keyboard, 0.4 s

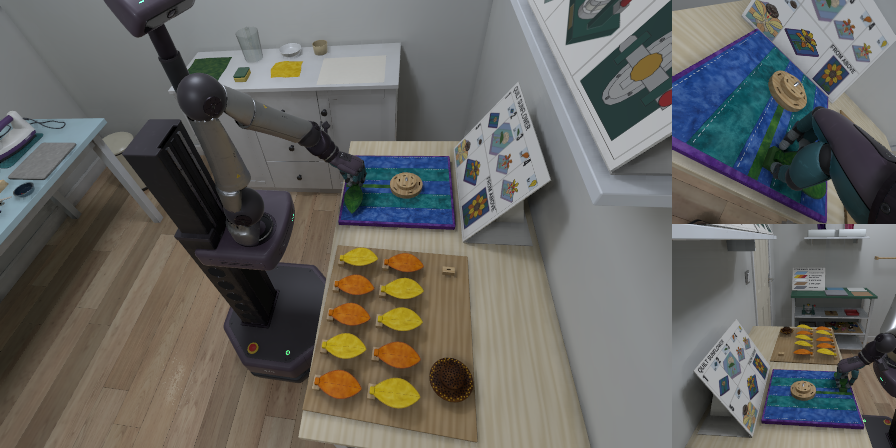R -28 829 832, 5 100 -7, 99 -6 -16, 10, tips 14 30 125, 15 66 126, 7 45 62, -10 43 55, -22 42 51. Base. Camera 883, -9 78 62, 99 11 0

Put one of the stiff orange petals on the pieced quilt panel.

> r5 x1 thumb 1 -1 0 index 0 -2 0 middle 0 -2 8 ring 0 -2 7 little 0 -2 6
